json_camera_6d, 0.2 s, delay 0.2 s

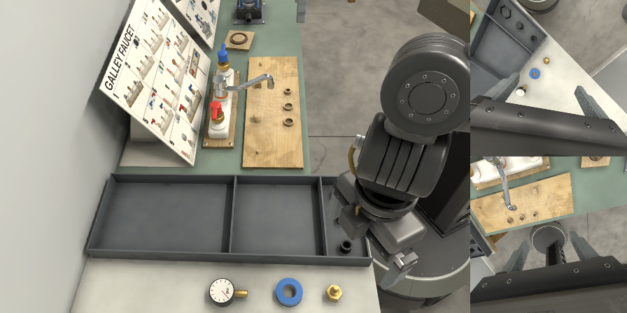R 160 -367 939, 6 62 78, 7 -78 62, 80. L 183 126 551, 7 62 78, 42 69 -58, 110. Camera 761, -7 -62 -78
{"right": {"position": [0.160, -0.367, 0.939], "rotation": [-0.996, -0.011, 0.091, 0.066, -0.782, 0.620], "gripper": 0.080}, "left": {"position": [0.183, 0.126, 0.551], "rotation": [0.903, -0.373, 0.215, 0.425, 0.692, -0.583], "gripper": 0.110}}

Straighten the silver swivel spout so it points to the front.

{"right": {"position": [0.166, -0.374, 0.943], "rotation": [-0.995, -0.003, 0.095, 0.061, -0.786, 0.615], "gripper": 0.080}, "left": {"position": [0.182, 0.127, 0.551], "rotation": [0.902, -0.374, 0.216, 0.426, 0.692, -0.583], "gripper": 0.110}}
